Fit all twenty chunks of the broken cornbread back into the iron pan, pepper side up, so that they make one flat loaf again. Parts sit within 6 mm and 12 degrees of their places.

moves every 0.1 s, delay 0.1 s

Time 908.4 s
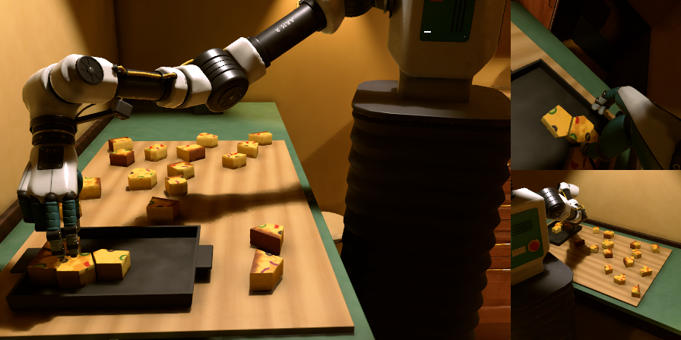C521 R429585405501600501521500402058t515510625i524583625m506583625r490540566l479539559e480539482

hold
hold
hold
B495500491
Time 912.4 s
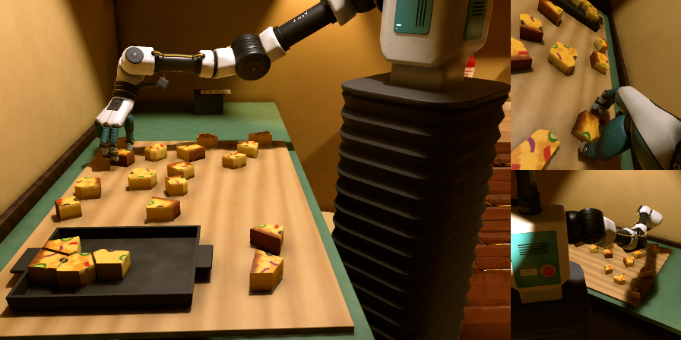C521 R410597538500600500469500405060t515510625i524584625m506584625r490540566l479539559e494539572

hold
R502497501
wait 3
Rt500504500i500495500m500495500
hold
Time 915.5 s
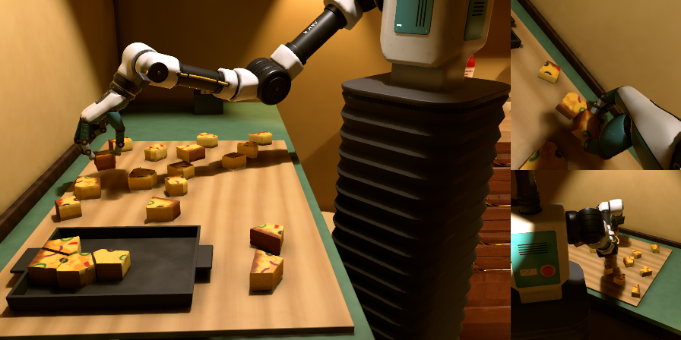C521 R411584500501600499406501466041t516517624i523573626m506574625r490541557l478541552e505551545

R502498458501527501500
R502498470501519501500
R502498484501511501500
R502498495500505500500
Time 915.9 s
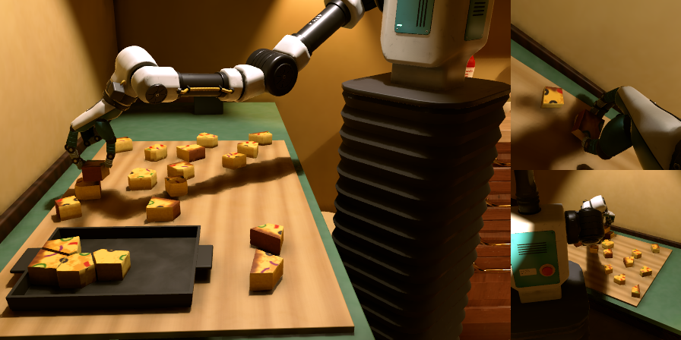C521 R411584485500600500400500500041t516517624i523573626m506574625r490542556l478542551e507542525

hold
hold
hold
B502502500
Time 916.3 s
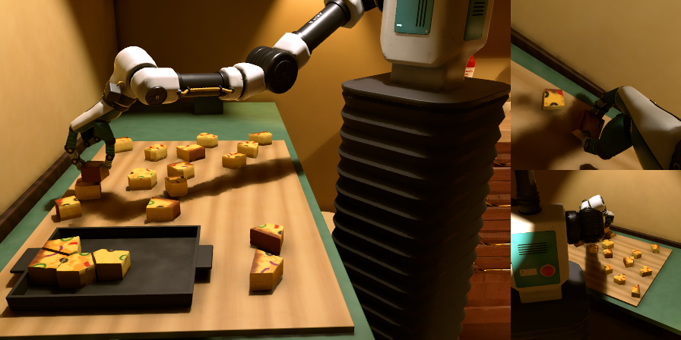C521 R412584484500600500400500502041t516517624i523573626m506574625r490542556l478542551e507540523

B506507500
B513515500
B520524500
B527531501
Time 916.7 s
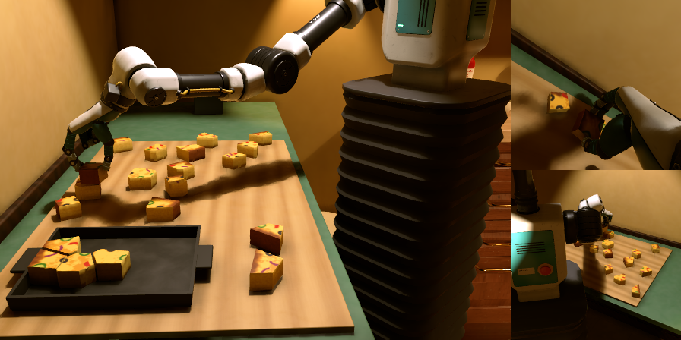C521 R412584479500600500400500502041t516517624i523573626m506574625r490542556l478542551e507540518

B533538501
R500499497 B537543501
B540547501
B542549502
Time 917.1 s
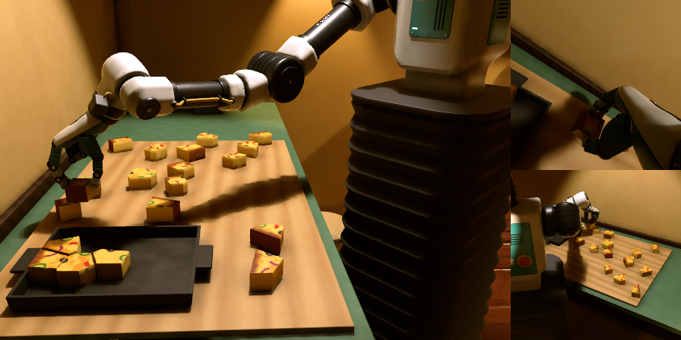C521 R413584455500600500400500502041t516517624i523573626m506574625r490542556l478542551e508540497

B544551502
B544552501
B542549501
B540547501
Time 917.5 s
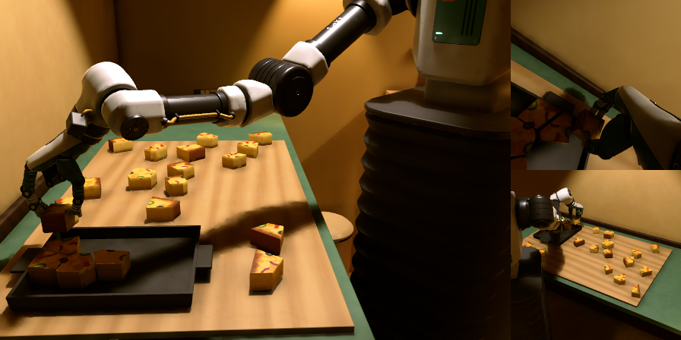C521 R415584425500600500400500501041t516517624i523573626m506574625r490542556l478542551e509539468

B537543501
B532537501
B527531501
B522525501
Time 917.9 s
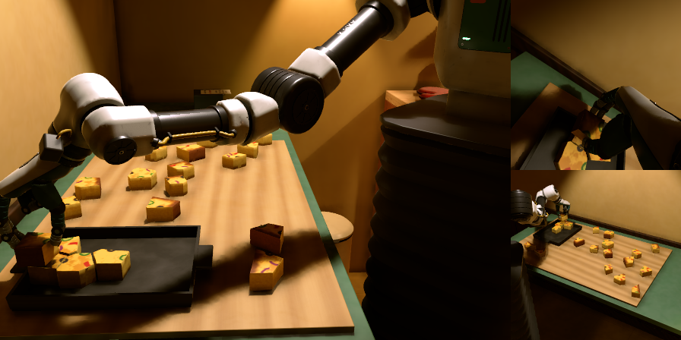C521 R416584401500600500400500501041t516517624i523573626m506574625r490542556l478542551e511540444

B515517501
B507509500
hold
hold
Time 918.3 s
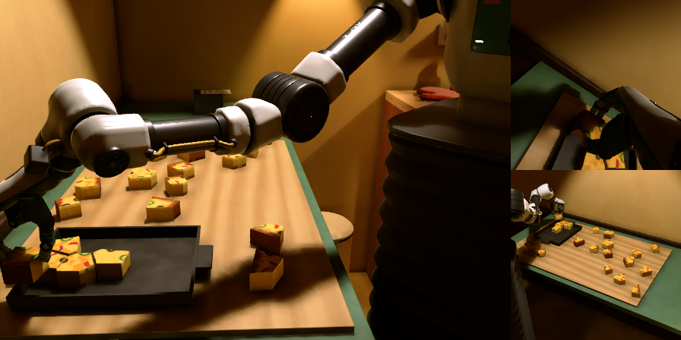C521 R417584393500600500400500501041t516517624i523573626m506574625r490542556l478542551e512540434

hold
hold
hold
hold
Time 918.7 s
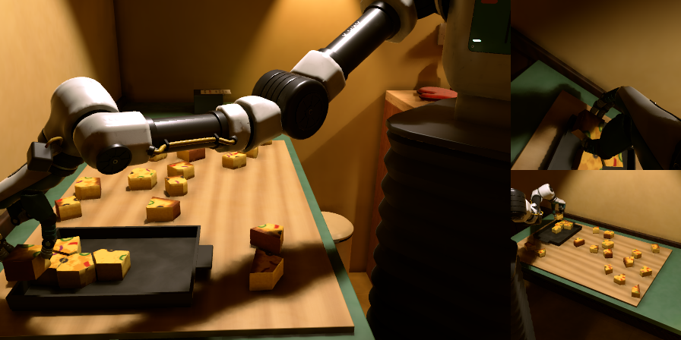C521 R417584394500600500400500501041t516517624i523573626m506574625r490542556l478542551e512540433

hold
hold
hold
R502499502500500501500
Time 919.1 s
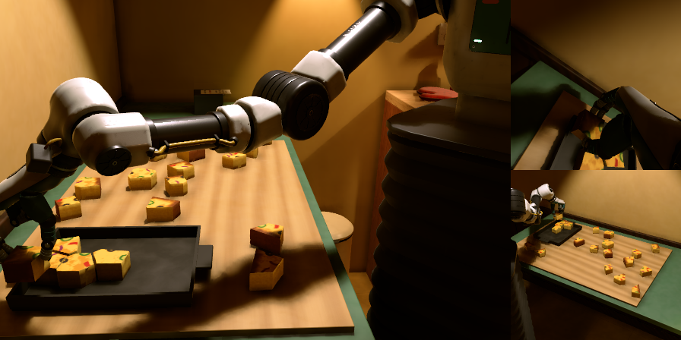C521 R417584393500600500400500501041t516517624i523573626m506574625r490542556l478542551e512540433

R503501503501501502500
R503502504
R503503503500501501500
R502504502
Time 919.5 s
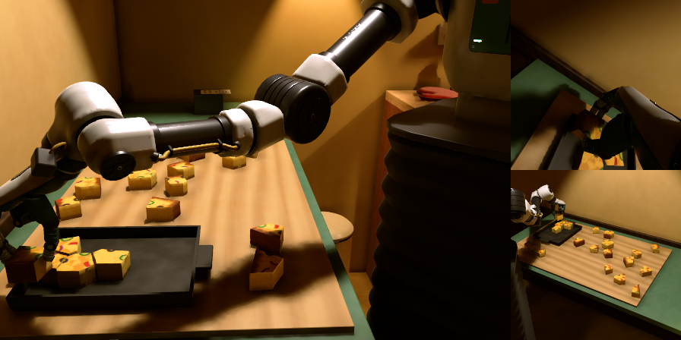C521 R417585395499600501400499502041t516517624i523573626m506574625r490542556l478542551e513541434

R502504501t499508499i500495499m500495499r500501500
R503505501
R504507502
R503506502
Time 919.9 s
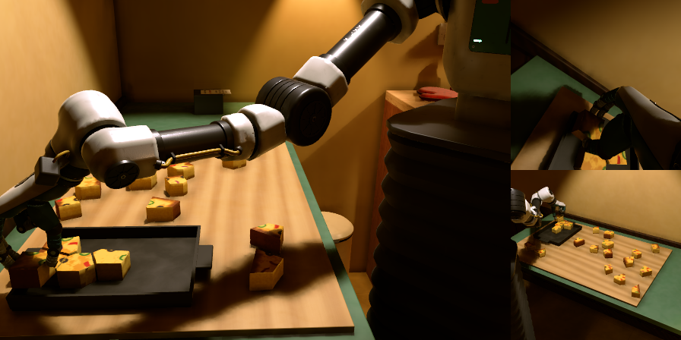C521 R418589395499600501400499502041t515517624i524572625m506574625r490543556l478542551e513543435

R502506501
R501506500
R502507500
R502506500t501509499i500496499
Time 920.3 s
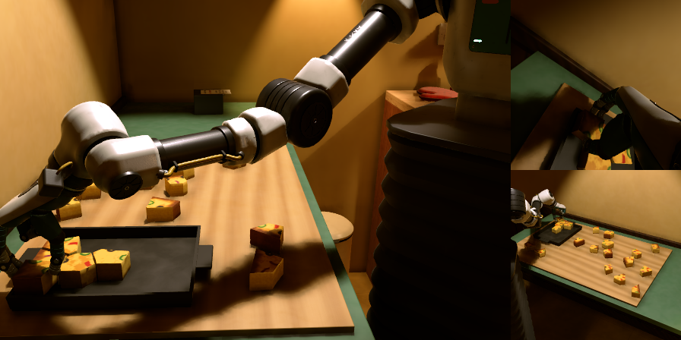C521 R418592395498600501400498502041t515517624i524572625m506574625r490543556l478542551e513543435

R502505500
R501502500
R501501500
hold
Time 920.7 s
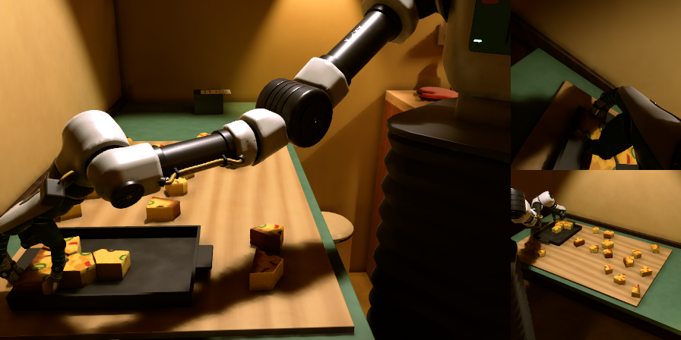C521 R418595395498600501400498502041t515517624i524572625m506574625r490543556l478542551e513543435

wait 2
Rt501504500i500498500m500498500
Rt500499500i500499500m500499500
Rt500498500i500502500m500502500
Rt500496500i500504500m500504500
Rt500491500i500513500m500512500r500499502l500499501
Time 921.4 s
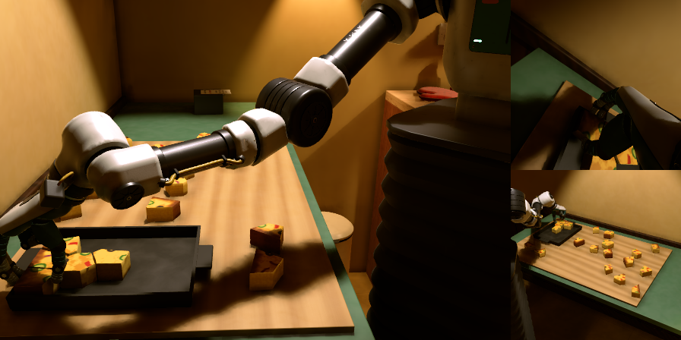C521 R418595395498600501400498502044t515515625i524573625m506575626r490543556l478542551e513543435

Rr500498504l501497503
Rt500495500r500499503l500499504
Rt500499500r500499506l500499503
Rr500499505l500501504
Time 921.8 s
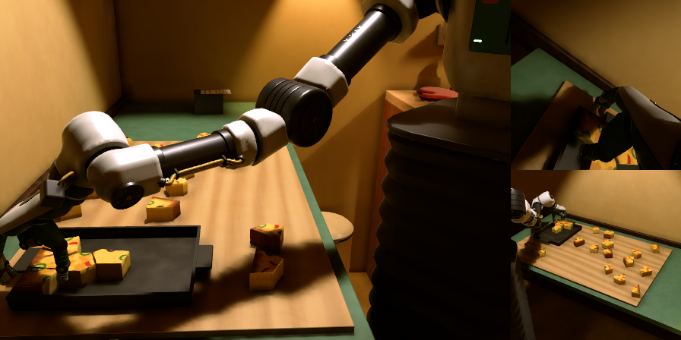C521 R418595395498600501400498502064t515507625i524585625m506586626r490541560l478540554e513543435

Rr500499505l501499504
R502492500r500500502l501499504
R502481500r500500502
R501473507500499499500
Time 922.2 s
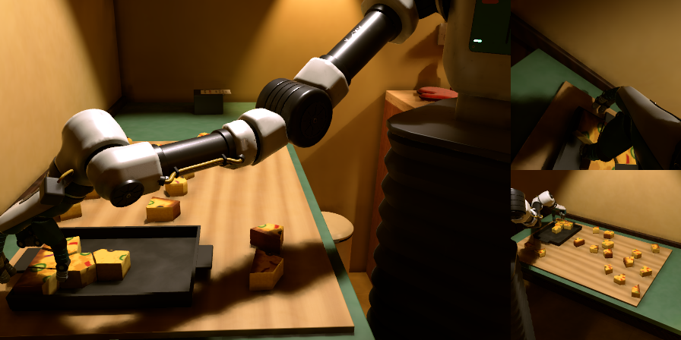C521 R418592395498600500400498502063t515507625i524586625m506586626r490540565l479539559e514543435

R499473519
R497480536499498499500
R495490552499496499500
R494496561500496500500
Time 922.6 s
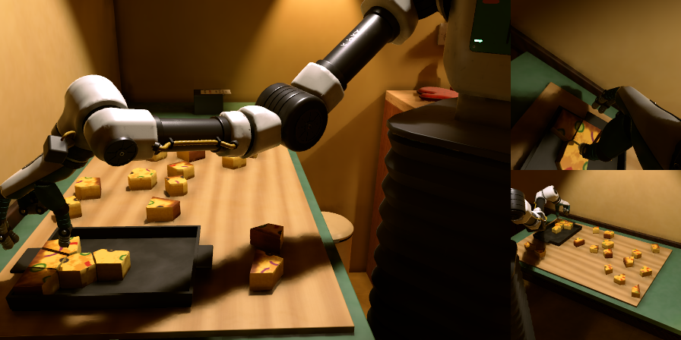C521 R417585406500600500400500500063t515507625i524586625m506586626r490540566l479539559e512547441

R494497564500496500500
R494498563500495500500
R494498564501495500500
R494498564500496500500
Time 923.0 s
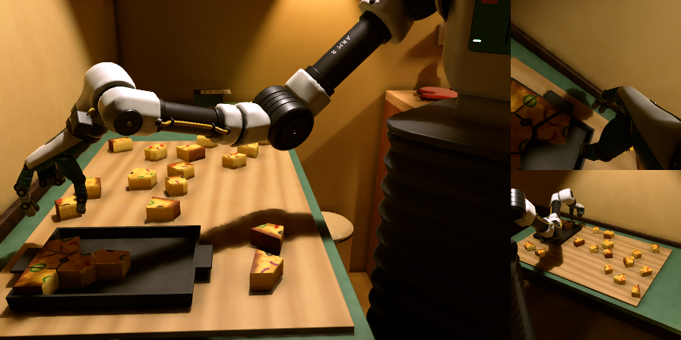C521 R413584433499600500400499493063t515507625i524586625m506586626r490540566l479539559e510553464

R494497563500496500500
R494497564500496500500
R494497563500496500500
R494498564500496500500
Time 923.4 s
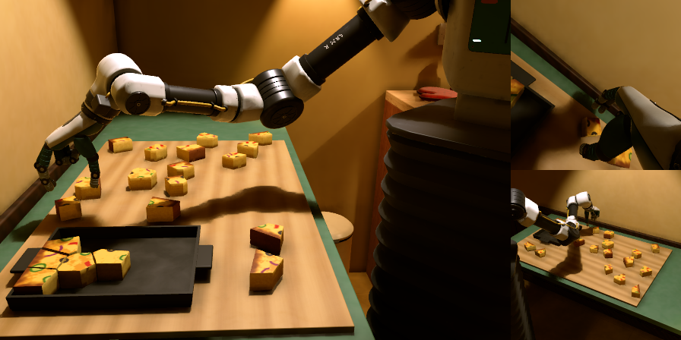C521 R410584460500600500401500487063t515507625i524586625m506586626r490540566l479539559e508550491

R495498562500496500500
R495497554500496500500
R497497540500497500500
R499497523
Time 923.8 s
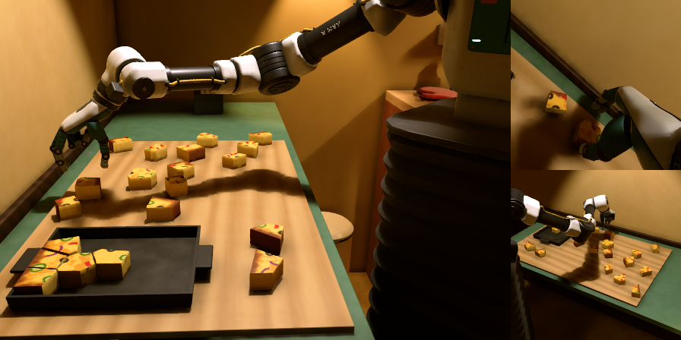C521 R407584485500600500402500481063t515507625i524586625m506586626r490540566l479539559e508538513

R500498509
R501498501500500500500
hold
hold
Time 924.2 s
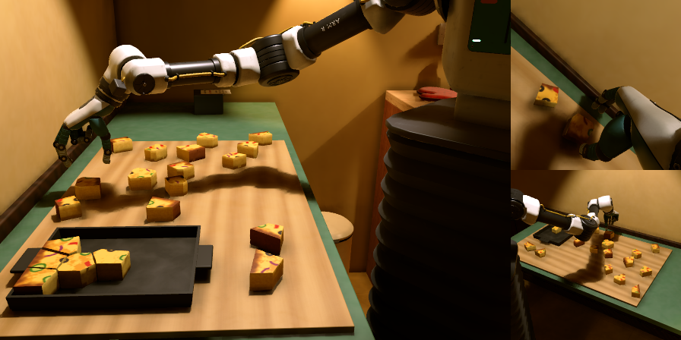C521 R406584489500600500402500480063t515507625i524586625m506586626r490540566l479539559e509534517

hold
hold
R501499499
hold
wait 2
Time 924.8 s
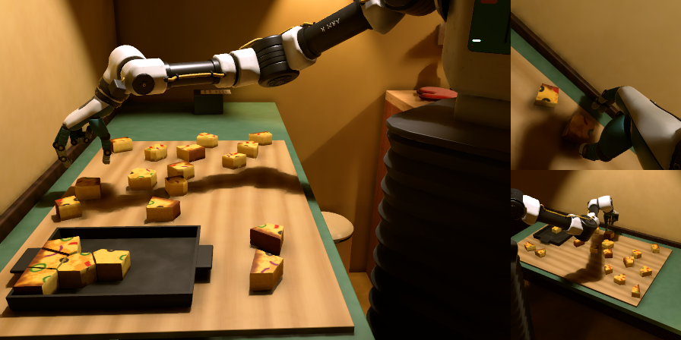C521 R406584489500600500402500480063t515507625i524586625m506586626r490540566l479539559e508534516

R499503499t500499500i499501500m500501500
R497509499500499500500
R499519498
R500525499i500501500
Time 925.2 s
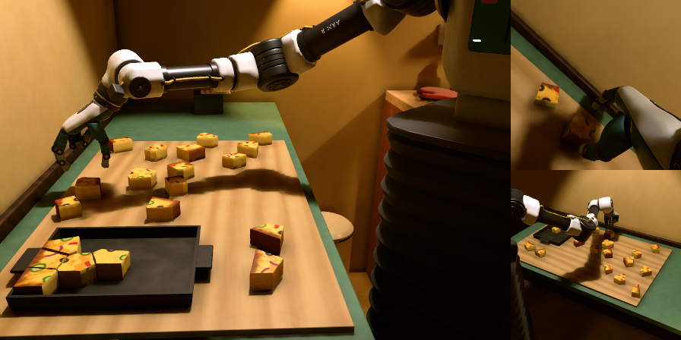C521 R405587489500600500402500479065t515507625i523586625m506587626r490540566l479539559e508536514

R502523499
R502515499
R502506500
R502500500
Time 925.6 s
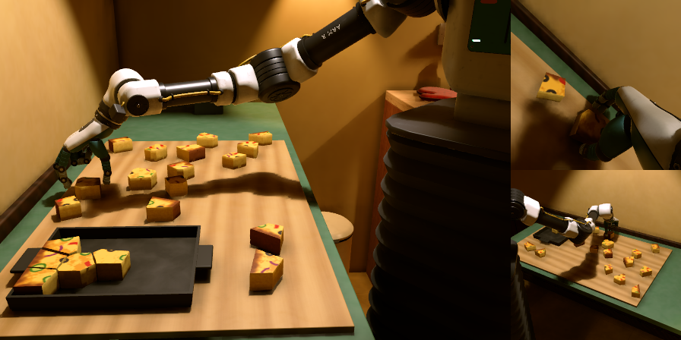C521 R405597488500600500402500479065t515507625i523587625m506587626r490540566l479539559e508541509

hold
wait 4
R501497500
hold
hold
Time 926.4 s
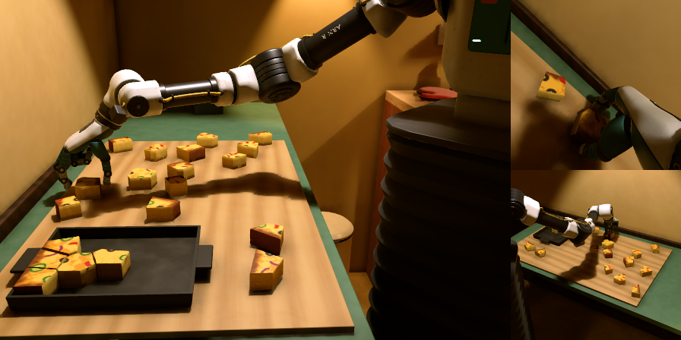C521 R405596489500600500402500479065t515507625i523587625m506587626r490540566l479539559e508541508

hold
Rt500504500i500495500m500495500
hold
Ri500495500m500495500
Rt500504500i500495500m500495500
Rt500504500i500495500m500495500
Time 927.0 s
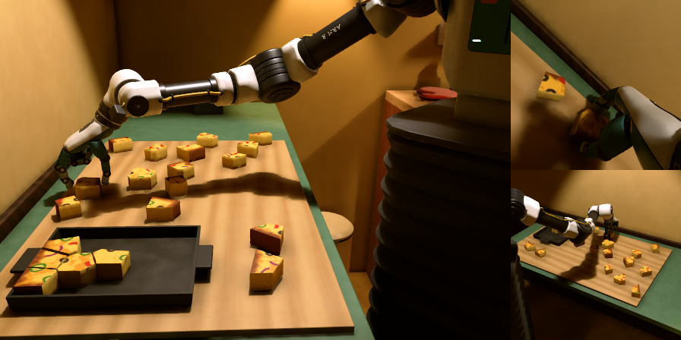C521 R405596489500600500402500479057t515510625i523582625m506582626r490540566l479539559e508541508

Rt500504500i500495500m500495500
Rt500504500i500495500m500494500
Rt500504500i500495500m500494500
Rt500501500i500499500m500499500
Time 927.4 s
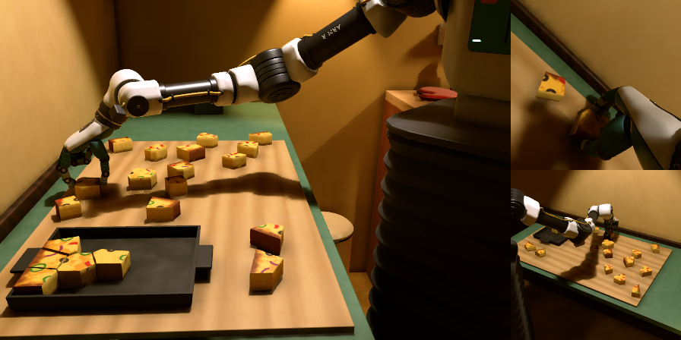C521 R405596489500600500402500479049t515513625i523577625m506577626r490540566l479539559e508541508

Rt500506499i500499500m500498499r500500499l500500499
Rt500510498i500498499m500497498r500500497l500500497
Rt500510499l501500497
Rt500510499i500495499m500494498r500500497
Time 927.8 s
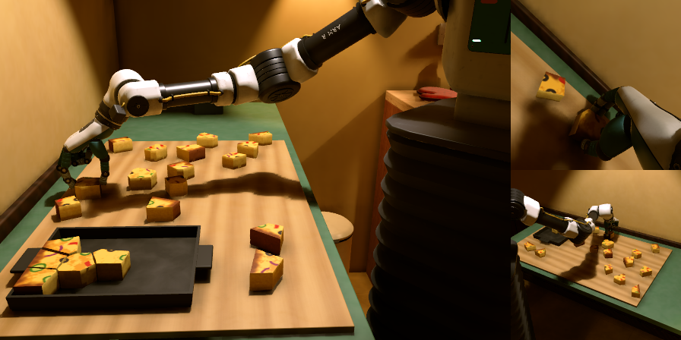C521 R405596489500600500402500479047t515514624i524576625m506576625r490540564l479539558e508541508

Ri500494500m500494499r500500497l501501497
hold
Rt501509499r500500497
R501493499i499495499r500500497l500500498
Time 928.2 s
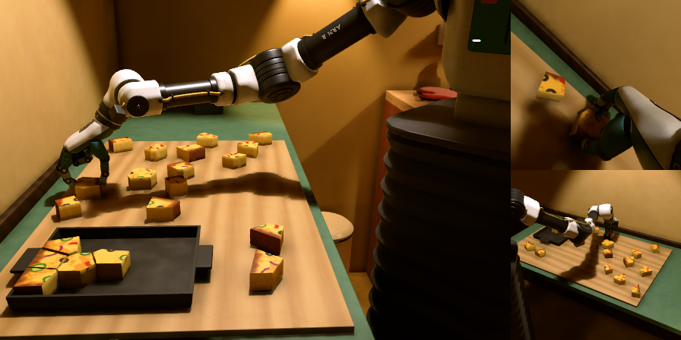C521 R405596489500600500402500479046t515514624i524576626m507576625r490540561l479540554e508541508

R501484499
R503474497500498500500
R507468492500495500500r499501498l500501499
R513472482500488500500
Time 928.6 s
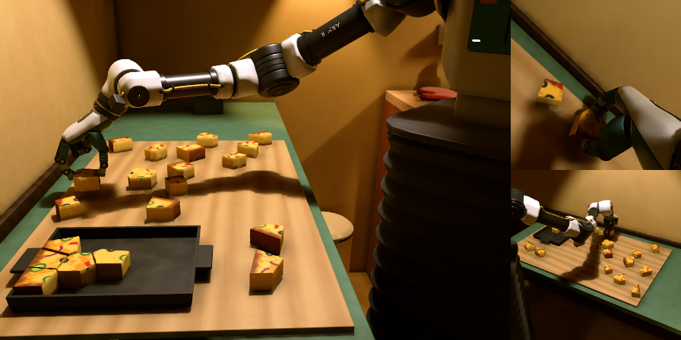C521 R405589488500600500403500477046t515514624i524575625m507575625r491540558l479540553e508539511

R521485468500478500500
R527495457500471499500r500501499l500501499
R530498452500468499500
R531498450500467500500
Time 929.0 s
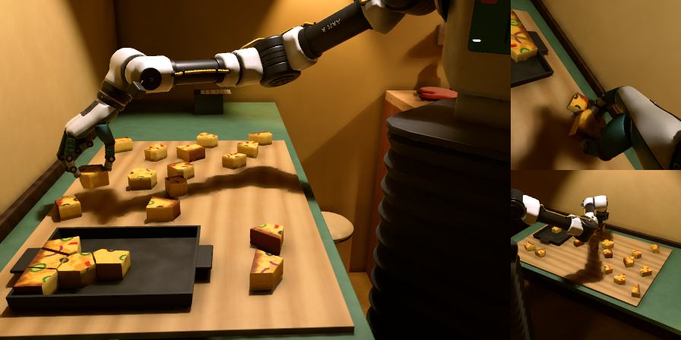C521 R414584474500600501415500447046t515514624i524575625m506575625r490541557l478541552e509535517

R530499451499467500500r500501499
R530499451499467499500
R530498450499467499500
R530498449499467500500
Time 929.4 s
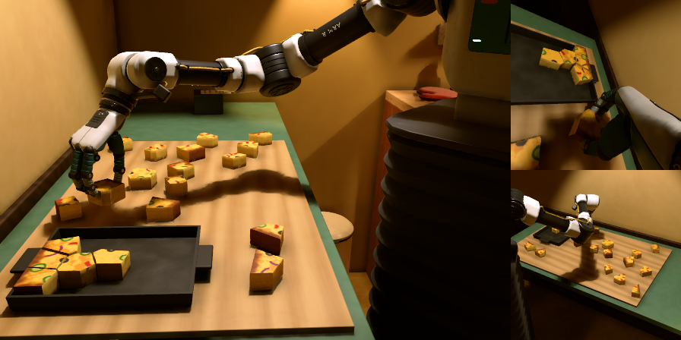C521 R427584453500600500450500414046t515514624i524575625m506575625r490542556l478542551e509539512

R530498450500467500500
R526498458500472500500
R519497470500479500500
R511498483500488499500
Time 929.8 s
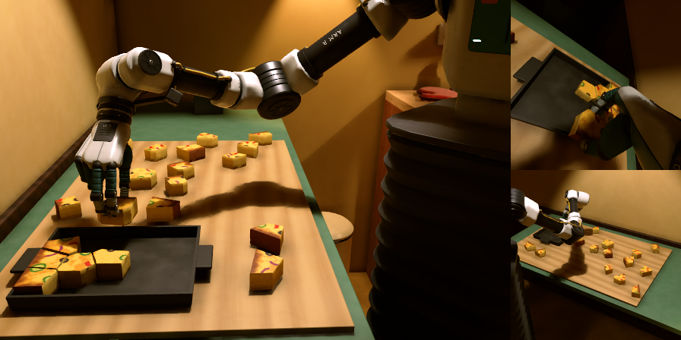C521 R439584433500600500495500400046t516514624i524575625m506575625r490542556l478542551e507548494

R505498493500495499500
hold
hold
hold
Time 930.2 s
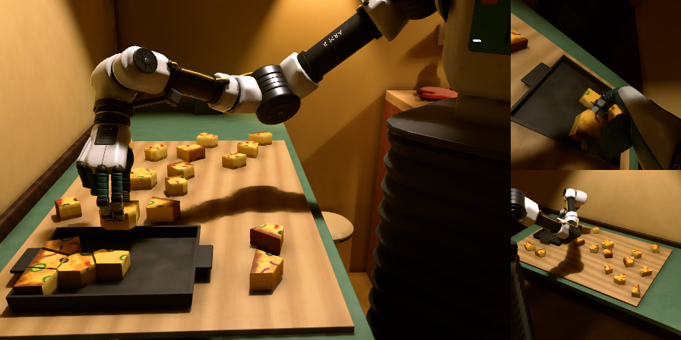C521 R440584431500600500499500400046t515514624i524575625m506575625r490542556l478542551e507548491

R502502500499500501500
R503505501498500501500
R503507501
R502506500
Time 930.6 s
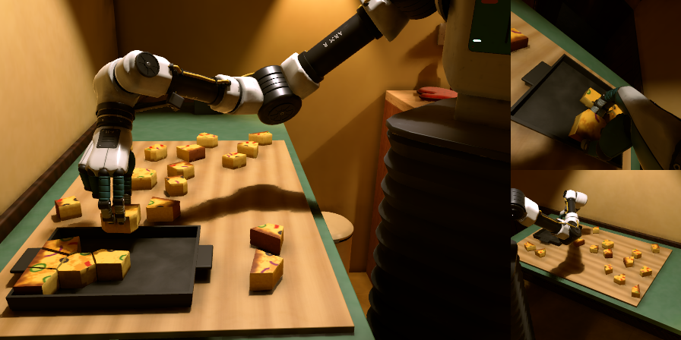C521 R440587431500600499499499400046t515514624i524575625m506575625r490542556l478542551e508549493

R502506499
R501506500
R501506500
R501506500
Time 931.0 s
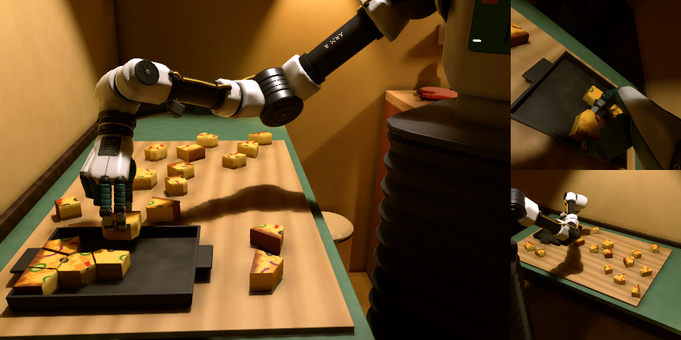C521 R440590431500600499499499400046t515514624i524575625m506575625r490542556l478542551e508549492

R501506501
R501507501
R502507501
R502505500
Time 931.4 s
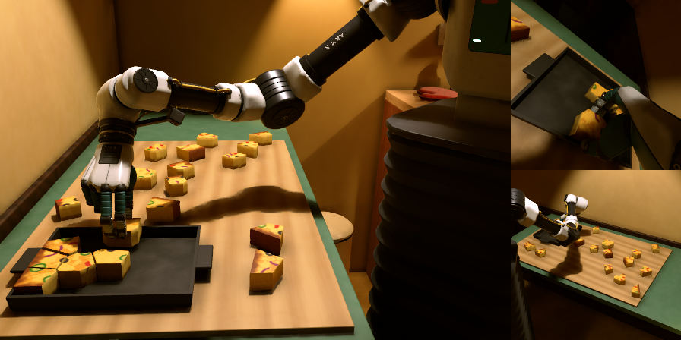C521 R440593432500600499499499400046t515514624i524575625m506575625r490542556l478542551e509550491

R502503500
R501502500
hold
hold
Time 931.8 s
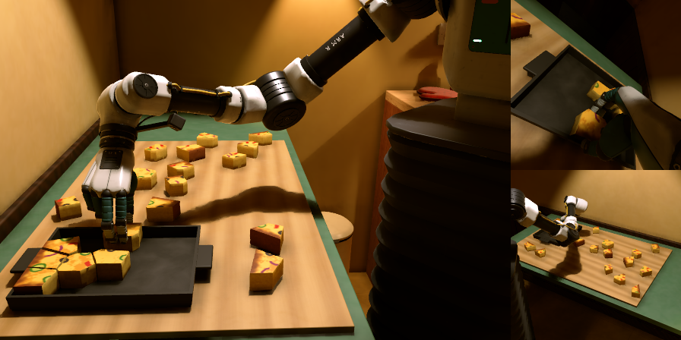C521 R440595431500600498499498400046t515514624i524576625m507576625r490542556l478542551e509551490

hold
Rt500505500i500498500m500497500
Rt500499500i500499500m500499500
Rt500498500i500502500m500502500
Rt500496500i500504500m500504500
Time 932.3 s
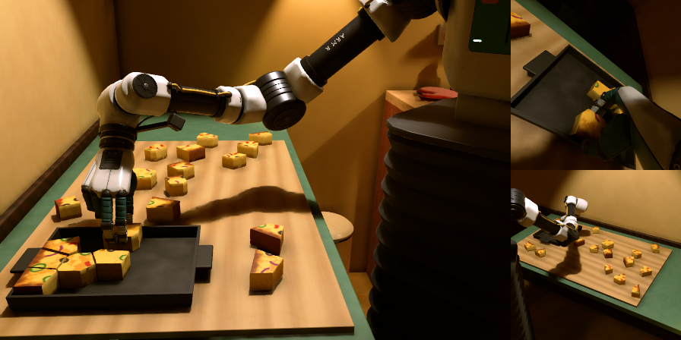C521 R440595431500600499499499400049t515513624i524577625m507577626r490542556l478542551e509551490

Rt500495500i500507500m500508500r500499502l500499501
Rt500497500i500506500m500507499r500497503l500499504
Rt500499500m500504499r500499506l500499503
Ri500501500r500499504l501499506
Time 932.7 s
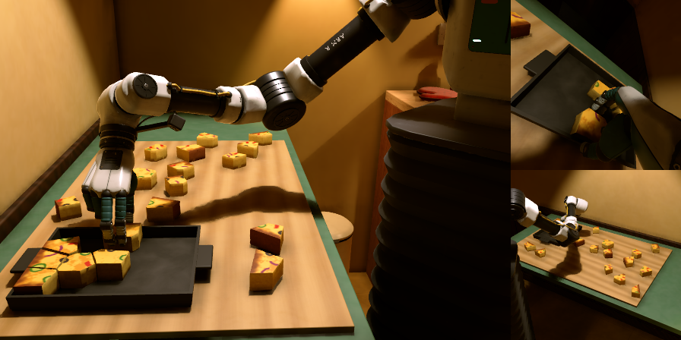C521 R440595432500600499499499400060t515509624i524584625m507584625r490540559l478540554e509551491

R502491499m500499500r500500503
R502479499r500500502
R507472500501497500500r500500502l500500502
R518474501501493500500r500500502
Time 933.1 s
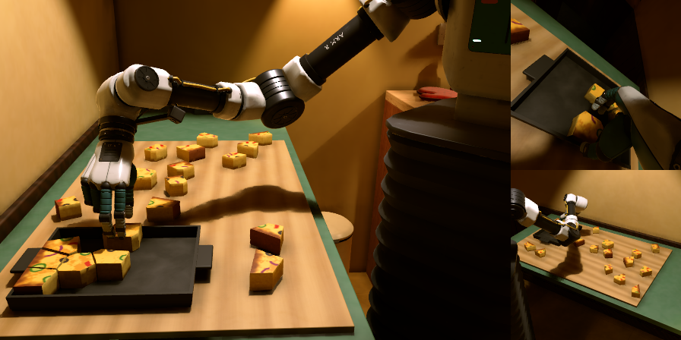C521 R441589432500600499501499400059t515510624i524584625m507584625r490540563l479540558e508549493

R520482501501492500500r500500502
R511491500r500500502
Rl500499501
R501499499
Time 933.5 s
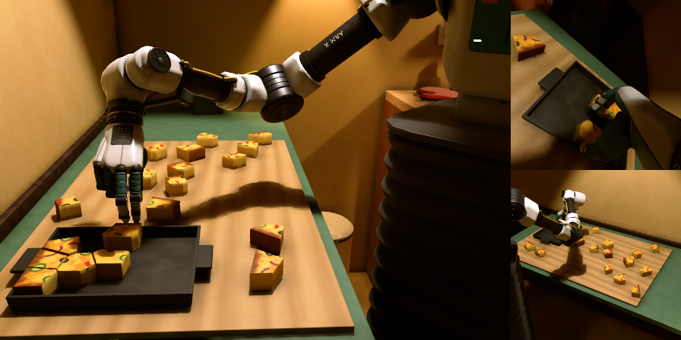C521 R446584432500600500508500400059t515510624i524584625m507583625r490540565l479539559e509548496

hold
B500500497
B499500489
B498501477
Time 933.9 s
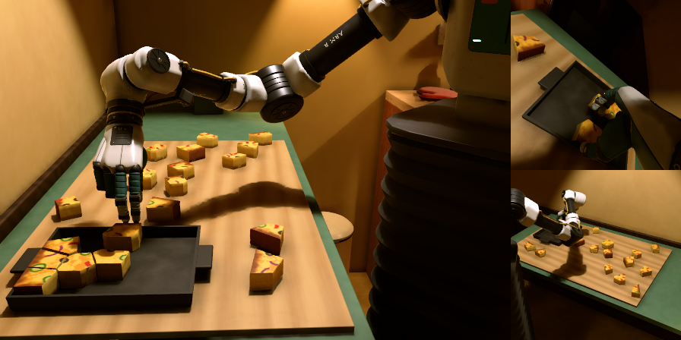C521 R446585434500600500506500400059t515510624i524584625m507583625r490540566l478539560e510548497

B497502464
B496502452
B495502443
B495503436
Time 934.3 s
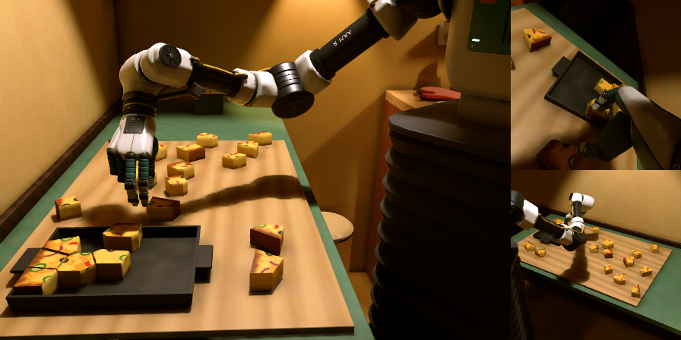C521 R447585452500600500495500400059t515510624i524584625m507583625r490540566l478539560e516548506

R501498500 B494503428
B494503425
B494503422
B494503424
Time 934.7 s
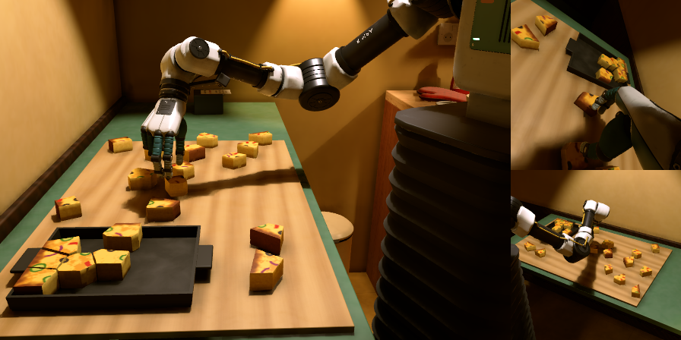C521 R457584490500600500471500404059t515510624i524584625m507583625r490540566l478539560e539548527

B493503425
B494503430
B495503437
B495502446
